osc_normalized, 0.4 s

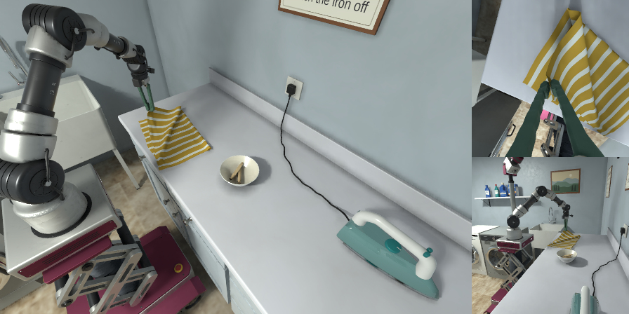R 499 369 96, -1 0 -100, 64 -77 -1, 2. Camera 237 -630 707, 44 54 -71, 78 -63 0

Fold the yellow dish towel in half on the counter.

[-0.160, 0.135, -0.323, -0.006, 0.005, -0.050, 1.00]
